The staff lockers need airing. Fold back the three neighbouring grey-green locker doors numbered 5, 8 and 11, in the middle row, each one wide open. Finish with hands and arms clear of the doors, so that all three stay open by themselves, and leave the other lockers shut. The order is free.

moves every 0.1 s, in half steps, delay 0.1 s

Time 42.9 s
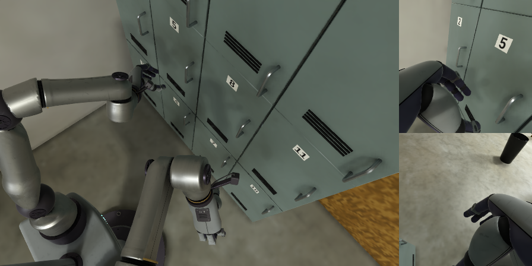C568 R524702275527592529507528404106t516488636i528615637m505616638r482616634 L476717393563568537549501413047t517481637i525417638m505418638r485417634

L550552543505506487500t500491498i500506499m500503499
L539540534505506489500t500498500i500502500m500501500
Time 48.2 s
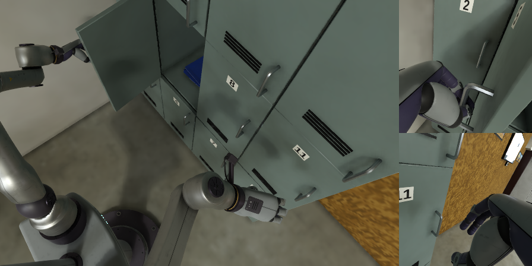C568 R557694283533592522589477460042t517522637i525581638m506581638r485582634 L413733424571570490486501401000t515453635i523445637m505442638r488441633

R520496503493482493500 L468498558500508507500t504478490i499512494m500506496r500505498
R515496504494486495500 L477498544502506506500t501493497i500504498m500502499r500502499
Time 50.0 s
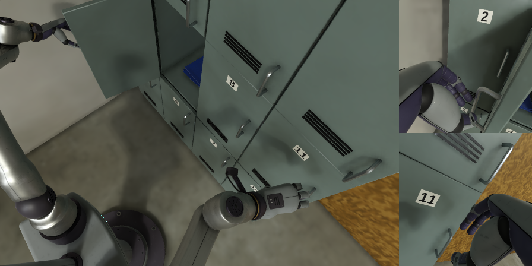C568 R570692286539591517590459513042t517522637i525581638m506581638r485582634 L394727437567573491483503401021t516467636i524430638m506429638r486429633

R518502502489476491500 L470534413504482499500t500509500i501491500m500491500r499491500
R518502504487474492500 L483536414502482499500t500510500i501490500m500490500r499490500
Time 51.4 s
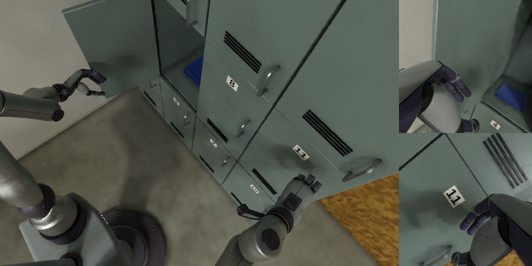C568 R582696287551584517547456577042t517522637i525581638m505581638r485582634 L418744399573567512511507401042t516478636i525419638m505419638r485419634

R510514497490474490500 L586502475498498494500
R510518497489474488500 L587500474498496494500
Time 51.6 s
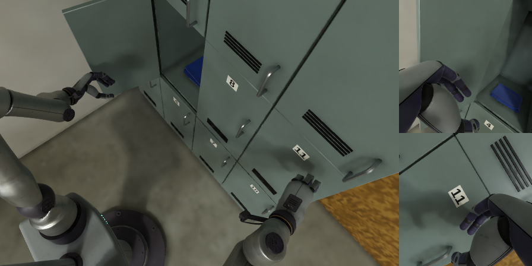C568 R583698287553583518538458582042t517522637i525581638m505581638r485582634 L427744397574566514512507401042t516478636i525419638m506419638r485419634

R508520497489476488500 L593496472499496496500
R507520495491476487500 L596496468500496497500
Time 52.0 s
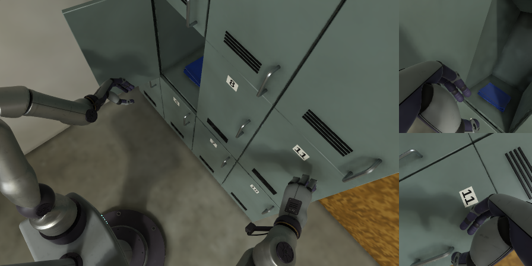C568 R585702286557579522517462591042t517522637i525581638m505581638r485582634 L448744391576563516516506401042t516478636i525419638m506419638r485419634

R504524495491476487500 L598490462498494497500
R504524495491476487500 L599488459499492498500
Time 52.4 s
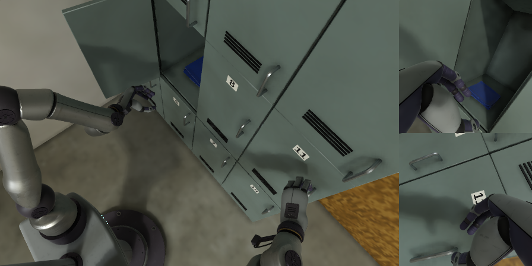C568 R586706286561575527496468595042t517522637i525581638m506581638r485582634 L469741383576562520522505402042t516478636i525419638m506419638r485419634

R503528493491476487500 L595484454498492501500
R501528492492476486500 L595484451498492501500
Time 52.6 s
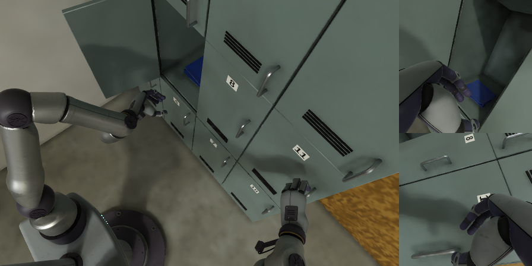C568 R587709285562572531486472595042t517522637i525581638m505581638r485582634 L480740378575562522525504403042t516478636i525419638m506419638r485419634

R501526492492476486500 L593482451497492500500
R501528492492476486500 L593480448499492498500
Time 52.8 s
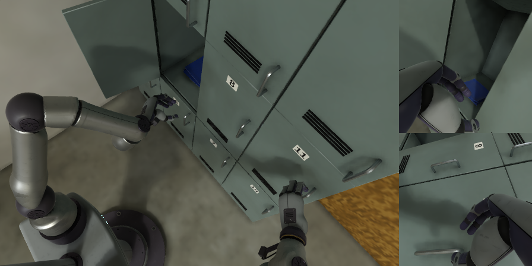C568 R587712284563570534476476594042t517522637i525581638m505581638r485582634 L491738373574563524529504404042t516478636i525419638m505419638r485419634

R501530492492476486500 L592480446500492500500
R501530492492474486500 L592480444498492501500
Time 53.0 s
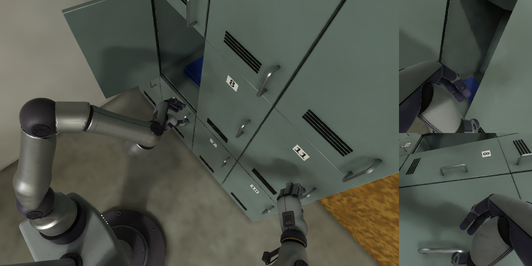C568 R587715284564567538466481592042t517522637i525581638m506581638r485582634 L501736367573563526532503405042t516478636i525419638m506419638r485419634

R500530493492474486500 L590478443497490500500
R500532490493476483500 L590476440497490500500
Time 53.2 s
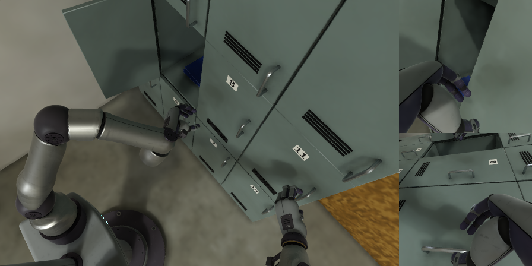C568 R587718283564565542456486589042t517522637i525581638m505581638r485582634 L510733361571564529535503406042t516478636i525419638m505419638r485419634

R499530488494476485500 L589476439497492500500
R499528491495476486500 L582478443499492498500
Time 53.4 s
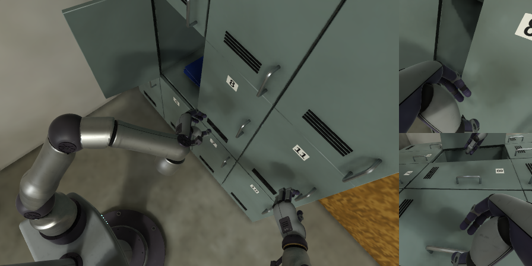C568 R587721282564562546447491585042t517522637i525581638m505581638r485582634 L521731355570564531539502408042t516478636i525419638m505419638r485419634

R500524493493480487500 L569482448499494498500
R498518494496486491500 L546488462499496498500
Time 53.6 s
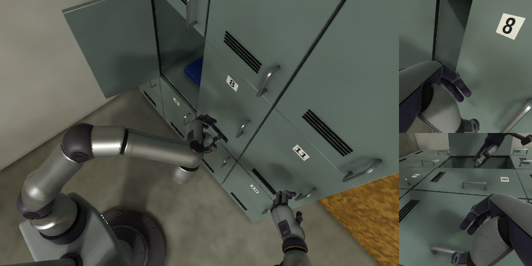C568 R587724281562559551440496580042t517522637i525581638m505581638r485582634 L530728348569564533542501409042t516478636i525419638m506419638r485419634

L523494481499498498500
L508498494
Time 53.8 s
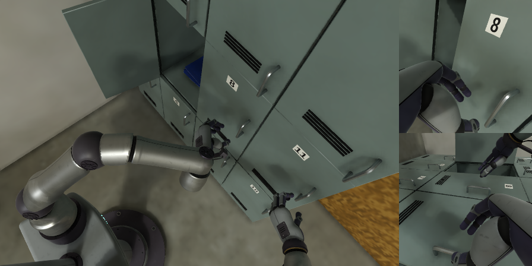C568 R587726281562558553435500576042t517522637i525581638m506581638r485582634 L535727344568565534544500410042t516478636i525419638m505419638r485419634

hold
R500500500
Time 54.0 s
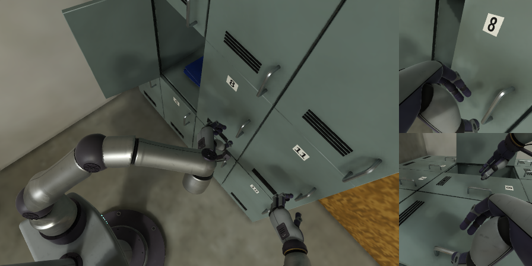C568 R587726281562558554435500576042t517522637i525581638m505581638r485582634 L536727343569565534544500410042t516478636i525419638m506419638r485419634

R502502503 L504500502
R518508512 L523508508
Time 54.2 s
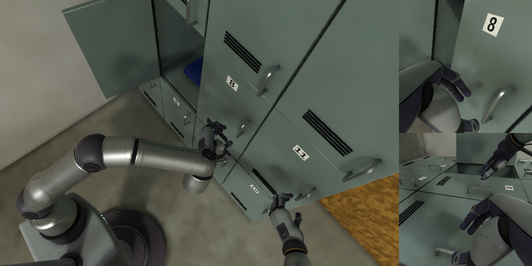C568 R587726280562558553435500576042t517522637i525581638m505581638r485582634 L536727343569564534544500410042t516478636i525419638m506419638r485419634

R534516520t500503500i500498500m500498500r500497500 L542516514t500497500i500502500m500503500r500502500
R540520525m500499500 L550520518m500502500r500503500
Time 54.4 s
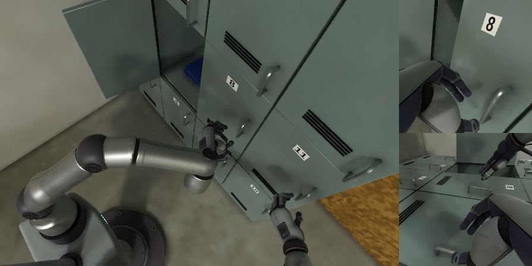C568 R588727281562558553435500576042t517522637i525581638m505581638r485582634 L538727344569564534544500410042t516478636i525419638m506419638r485419634

R540516528500500497500t501511498i500494499m500497499r500495500 L550518518502502499500t501490499i500505499m500503499r501506500
R534514527t500504500i500496500m500496500r500495500 L543516519t500497500i500504500m500505500r500503500
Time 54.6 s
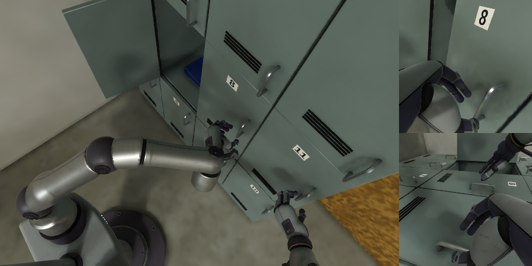C568 R593729284562558553435500576039t517524637i525579638m505580637r486579634 L543729346569565534544500410039t517476636i525421638m505421638r486420633

R527510520502500499500t500507500i499492500m500491500r501491500 L532512514t500493500i499508500m500510500r501507500
R518508514t499508501i499490501m500490501r501487500 L520508510t499492501i499510501m500511500r501511500
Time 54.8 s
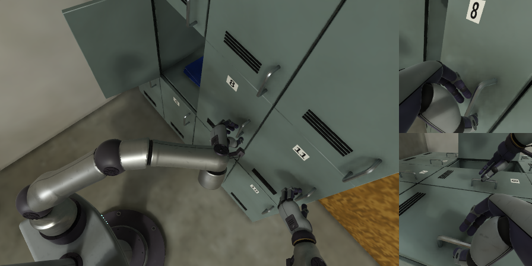C568 R597731287562557553434500576030t517530636i525576637m506578637r486576634 L548731348569564533543500410031t517471636i525424637m505423638r486424634

R510504507t499509500i499489500m500489500r501489500 L511504505t500491501i499511500m500512500r501511500
R503500505t500503499i500498499m500499500r500497500 L504502502t500492500i500505500m500505500r500505500
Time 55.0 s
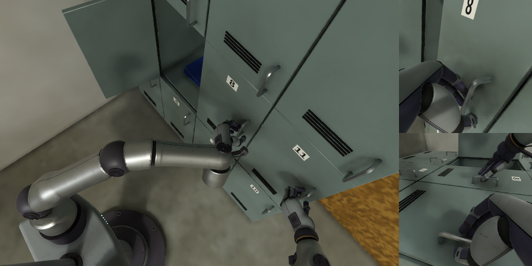C568 R599732289562557554434500576021t517533637i524570638m505571638r487569634 L551732349569564533543500410021t517467637i524429638m506430638r486429634

Rt502515495i499491497m500495498r500498500 Lt500496500i500505500m500504500r500504500
R500500500t503526490i499485494m500492497 Lt500495498i500503499m500502499r501506500
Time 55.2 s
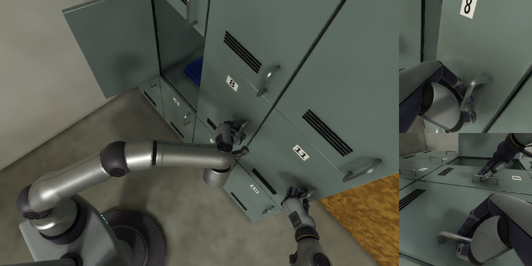C568 R599732289562557554434500576012t516538636i524566638m506567638r487564634 L551732349569564533543500410010t517462637i524435638m505435638r487435634

Rt503528488i499483493m500490496r500497500 Lt501487495i499508497m500504498
Rt503524489i499483493 Lt502484494i499509496m500505497
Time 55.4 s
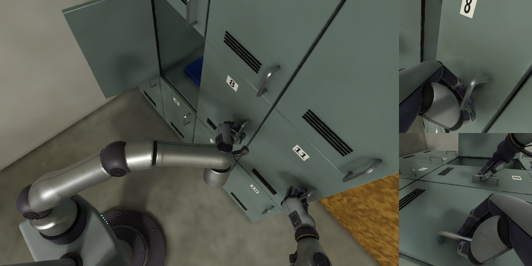C568 R599732289562557554435500576003t517544634i524564637m505563636r487563634 L551732349569564534543500410006t517460637i523437638m505436638r487437634

R496500498500502500500t503523489i498481493m500497499r500498500 L499500498t502480491i499511495m500508496r500504498
R492500496498502501500t503523489 L495498496500502500500t503478489i499512494m500509495r500505498
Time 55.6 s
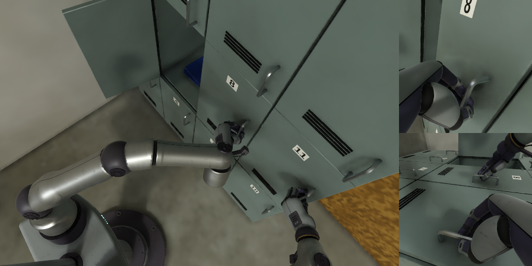C568 R599732289562557554435500576000t517545634i524564637m505559634r487562634 L551732349569564533543500410000t517453634i523441636m505437637r487440634

R481498491497502502500t503524489i498480492m500497499r500498500 L487498492498506501500
R470498485495502506500i498479491m500496499r500498500 L478498486497508502500t503479490i499513495m500510496
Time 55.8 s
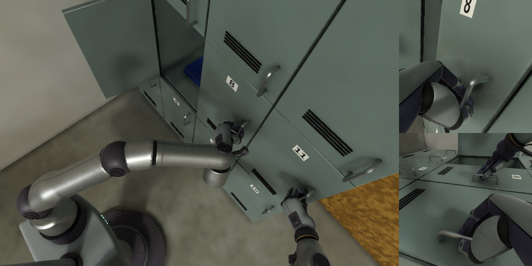C568 R599732289562557553435500576000t517545634i524564638m506559635r487561634 L551732349569564533543501410000t517452634i523442635m506437637r487440633

R449498477491506509500 L462498481496512505500
R433498472489510513500 L445498475497516507500t503478489m500511495
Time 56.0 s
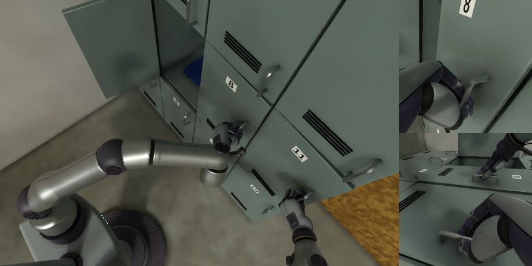C568 R596732287562559552436500577000t517546634i524564638m506558634r487560634 L549733348570565531540500408000t517452634i523442635m505437637r487440633

R417496471487514517500t504522490i498480492m500497499r500499500 L429498472497522507500t503477489i499514494m500511495
R410496474486518518500 L418498475497526507500
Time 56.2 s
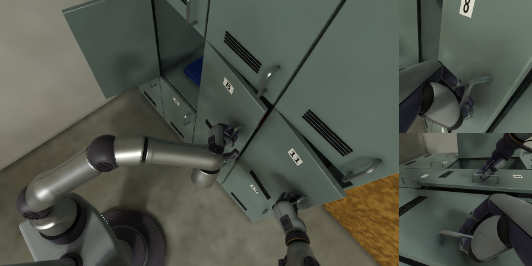C568 R589732284561564547439500579000t517548634i523562637m506557634r488557633 L543733345570567526534501406000t517452634i523443636m506438637r487441633

R403496481485522520500i498478491m500497499r500503502 L408498478495530506500t504476489
R403498488488526521500t503523489i498477490m500496499 L405498484496532505500
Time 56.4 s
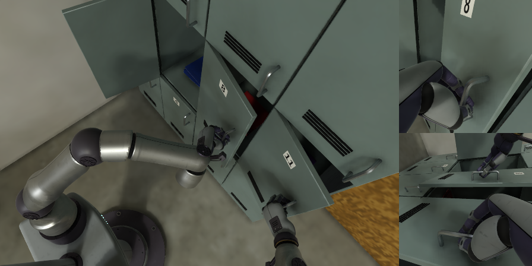C568 R579732281560569540444500583000t517549634i523562638m506556634r488554632 L535733342570569519525501403000t517452634i523443636m506439637r488441633

R403498496490530520500t503524489i498476489 L401498492499532506500
R409498504491532519500 L403498498498532504500t504476488i499515493
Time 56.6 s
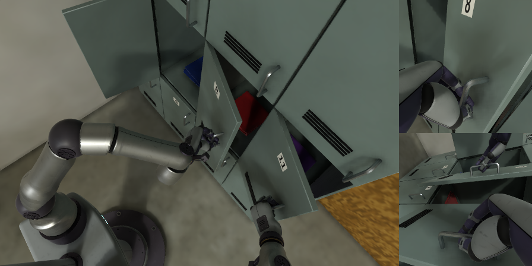C568 R569732279558575531453500588000t517548634i523563639m505556635r488553631 L524733339571570509513501401000t517452634i523443636m506440637r488441633

R411498510492534516500t504525488i498475488r499507505 L400498508498532504500
R419500514493532515500 L407498515498528504500
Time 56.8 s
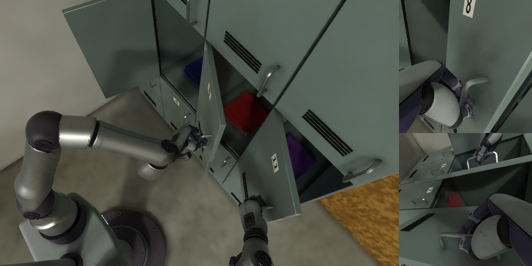C568 R559732279557579522464500593000t517548635i523563639m505555635r488552630 L514733339571571501500501400000t516451634i523443636m506440637r488441633

R432500515495526511500i498474488r499509505 L424498515498522501500m500509496
R449502514497520507500 L444498515498514501500r500504498
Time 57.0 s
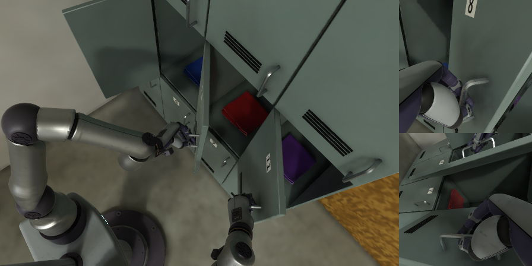C568 R550731281556582513476501597000t516548635i523564639m505555635r488552631 L503733340569572493489501401000t516451634i523443636m505440637r488441633

R455502513500518503500 L456498514498512501500
R453502514500516503500i498473487m500497498r499511506 L454498515498512501500t504476488
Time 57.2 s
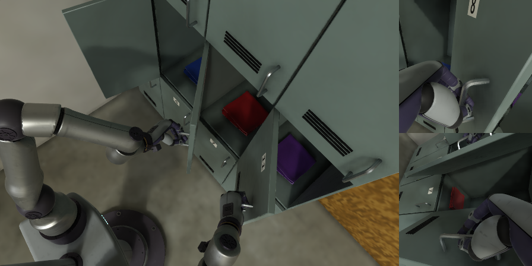C568 R545731282556583507484502599000t516547635i524564639m505555635r488552631 L497733341569572489483501401000t516451634i523443636m506440637r487441633

R439504524500520500500 L440498526499514498500
R420504540502526496500 L422498539499516498500
